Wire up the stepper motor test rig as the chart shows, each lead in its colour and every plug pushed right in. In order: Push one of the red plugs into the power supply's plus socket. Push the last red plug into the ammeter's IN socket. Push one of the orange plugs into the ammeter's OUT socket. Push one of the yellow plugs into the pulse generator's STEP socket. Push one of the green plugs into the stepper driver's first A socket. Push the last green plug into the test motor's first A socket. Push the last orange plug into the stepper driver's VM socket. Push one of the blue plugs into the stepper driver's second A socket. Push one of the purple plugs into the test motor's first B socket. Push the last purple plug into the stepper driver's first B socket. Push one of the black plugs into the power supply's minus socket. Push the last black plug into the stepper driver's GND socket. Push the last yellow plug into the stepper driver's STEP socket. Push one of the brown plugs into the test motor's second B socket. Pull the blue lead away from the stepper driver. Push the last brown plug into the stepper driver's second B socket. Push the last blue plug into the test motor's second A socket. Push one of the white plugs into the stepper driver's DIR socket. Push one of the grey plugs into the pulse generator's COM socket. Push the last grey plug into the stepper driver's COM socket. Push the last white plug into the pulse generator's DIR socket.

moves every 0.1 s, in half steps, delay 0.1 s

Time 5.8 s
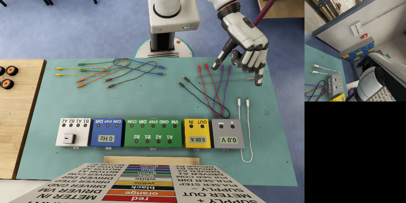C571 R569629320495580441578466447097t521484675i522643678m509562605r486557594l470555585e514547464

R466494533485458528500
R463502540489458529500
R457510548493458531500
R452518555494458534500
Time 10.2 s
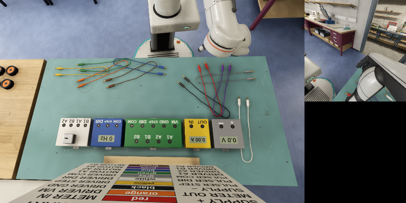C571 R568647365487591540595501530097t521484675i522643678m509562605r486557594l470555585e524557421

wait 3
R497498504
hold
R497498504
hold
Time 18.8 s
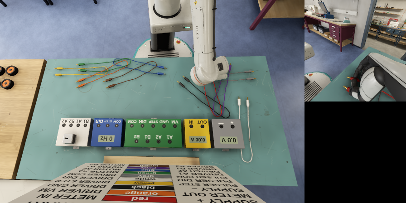C571 R567694365487590541596501529000t526551655i527577657m509562601r486557590l470557581e528571402

Rm500500496r500500496l500501497
Rm500500496r500500496l500501497
Rm500500496r500501496l500501497
Rm500500496r500501496l500501497
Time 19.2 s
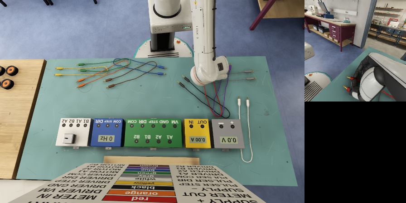C571 R567694365487590541596501529000t526551655i526577657m509562596r486557586l470558577e528571402

R499502504
R499496504m500501497r499501498l500500498
R498490502
R498486502r499502498
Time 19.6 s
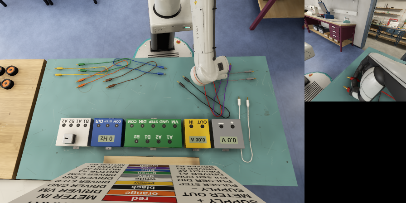C571 R567693366487590541596500529000t525551655i526577657m509563592r486558583l469558575e528571402

R498484502t500504498i501497498m500500501r500502500l501500500
R498484502t500503499m500500502r500501501l501499502
R498486502m500500503r500500503
R500486502i500497499m500500503l501499502
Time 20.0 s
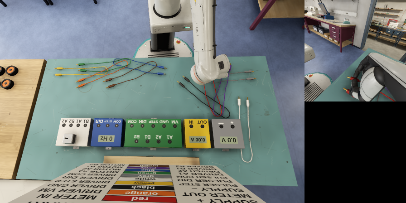C571 R567690366488590541596500529000t525551655i527577657m509563594r486560584l470557576e527569403

R500486502r500499502
hold
R498496502
hold
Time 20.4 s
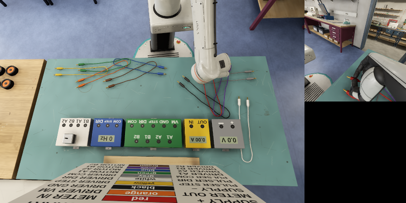C571 R567689365488590541596500529000t525551655i526577657m509563595r486559585l470557577e527569404

hold
R500496502t501504498i501496498m500500501l500500501
R500494500t501506497i501495497m500500499r500501498l500501499
R498494500m500501496r500501497l500501497
R498494500i501494497m500500496r500501496
R498494500m500501496r500501496l500501497
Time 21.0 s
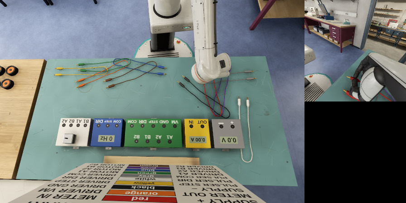C571 R568688365488590541596500529000t525551655i526577657m509563593r486559583l469558575e527569404

R498492500
R498492500
R498494500
hold
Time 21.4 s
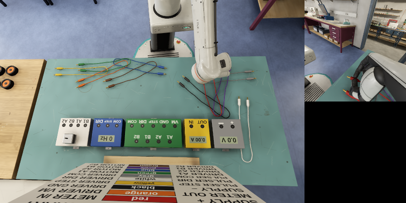C571 R567687365488590541596500529000t525551655i526577657m509564590r486560580l469559573e527568405

Rm500500499r499501499l500501499
R500498502
hold
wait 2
R499486496
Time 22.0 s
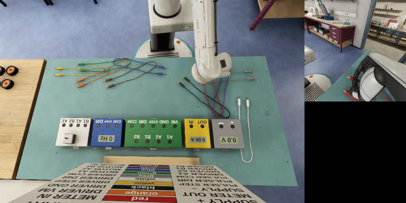C571 R568686365488590541596500529000t525551655i526577657m510564589r485561579l468560572e527568405

R500470490498500500500
R499456482492502499500
R500448476486504500500
R503444468480506499500
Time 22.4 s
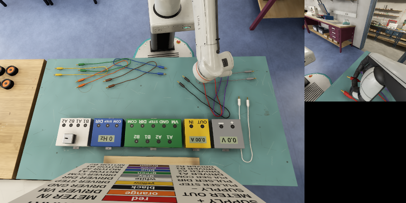C571 R568680361488592538596501528000t525551655i526577657m510564589r485561579l468560572e526565409

R508446465474506498500t501507497
R508452465472506499500
R510458467470508499500
R510464467470508497500t501508496i502493496
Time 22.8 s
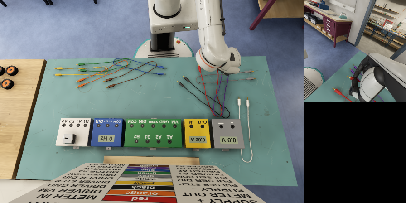C571 R570669352491598520597505523000t525551655i526577657m510564589r485561579l468560572e524559418

R508468467470506497500t501509496i502492496
R505474468470506499500t501508496i501493496
R507478471470506499500t501509496i501492496
R507478471470506499500t501510495i501490495
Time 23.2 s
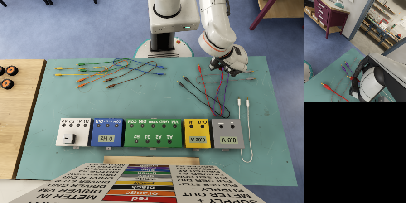C571 R572663343492600498598508516000t525552655i526577657m509564589r485561579l468560572e523554427

R507480469470508497500t501511495i502490495
R508484467470508497500t501512494i502489494
R508488467470506499500
R510490467470506499500
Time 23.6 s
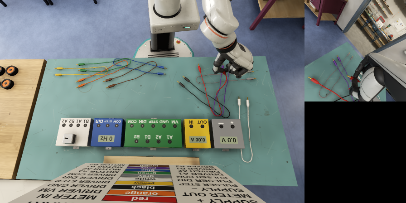C571 R574660334493597477599509508000t525552655i527576657m509564589r485561579l468560572e522552434

R508490465468508497500
R506492466468506497500
R505492468470506499500
R508494467470508499500
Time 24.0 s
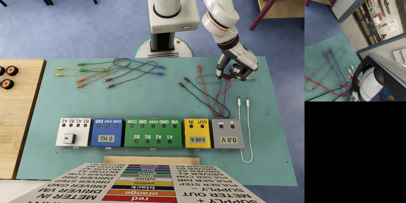C571 R576658325492590457600509501000t525552655i526576657m509564589r485561579l468560572e522550438

R510494465470506497500
R510498463470506497500
R508500463470506497500
R506502466474506498500
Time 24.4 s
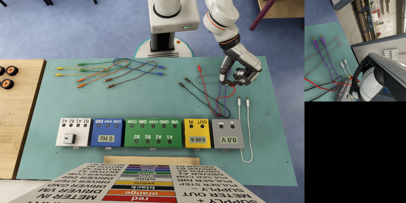C571 R578657315491579439600507494000t525552655i526576657m509564589r485561579l468560572e523550438

R507502473478504498500
R506502475480504499500
R506504475482504499500
R504506476484504499500
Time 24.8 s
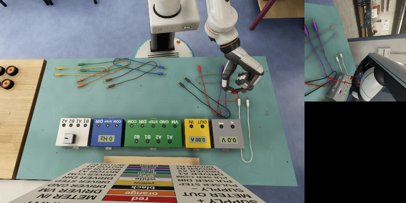C571 R580657307488568428599505489000t525552655i526576657m509564589r485561579l468560572e524551436

R506504477484502499500
R504506474482502499500
R505508470482504499500
R506510466480504499500
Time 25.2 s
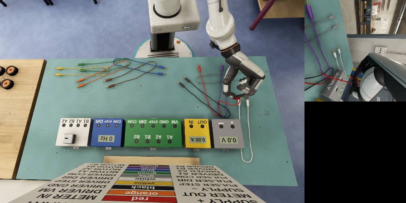C571 R581658301487560421599503486000t525552655i526576657m509564589r485561579l468560572e527553431

R507510461478504498500
R508516453478504498500
R512522443478504498500
R510526443484504499500
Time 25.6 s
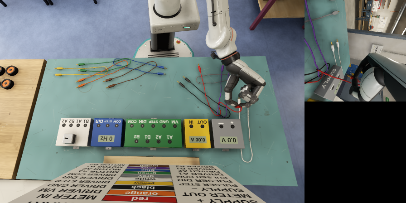C571 R583661291484548414598500482000t525552655i526576657m509564589r485561579l468560572e531558421

R504528450
R500522462
R498518473
R498510486
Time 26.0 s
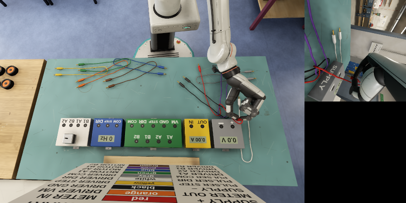C571 R584666280483544412598499480000t525552655i526576657m509564589r485561579l468560572e534564412

Rt501510495i501492496
Rt501506497i501495498m500500499r500501499
R498498502498500500500t500506497i501494497
hold
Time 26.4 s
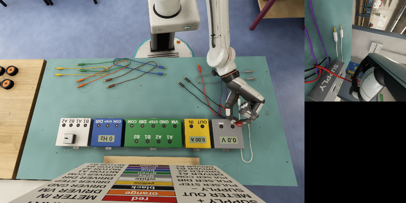C571 R584667279483543411598499481000t525552655i526576657m510564589r485561579l468560572e534565412

hold
R498498500498500500500m500500501
hold
R498502502496500501500
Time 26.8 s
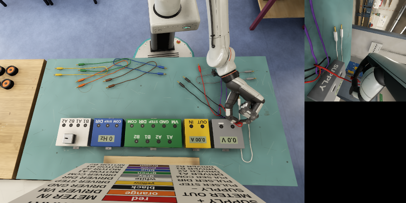C571 R584667279483542411598499481000t525552655i526576657m510564589r486561579l468560572e534565411

R498504502493500503500
R498508502493500503500
R498508500493500503500
R500510500493500505500
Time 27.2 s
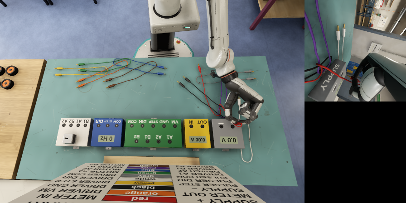C571 R584669278482538409598500481000t525552655i526576657m510564589r486561579l468560572e535566410

R500510500491500505500
R500508500491500503500
R498508500491500503500
R500508500493500503500
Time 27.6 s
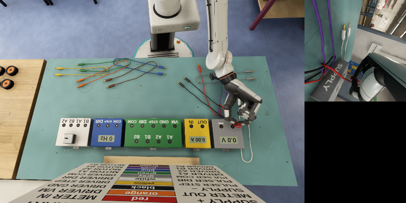C571 R584671278481532407598502481000t525552655i526576657m510564589r486561579l468560572e537568407

R500506502493500503500
R500502502
R498500502498500502500
hold
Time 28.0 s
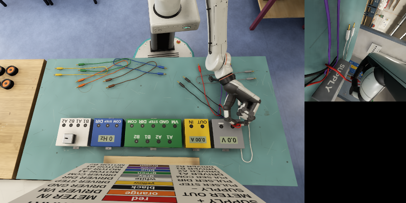C571 R584672278481529406598503480000t525552655i526576657m510564589r486561579l468560572e538570406

hold
R498500502
R498504502
R498504502
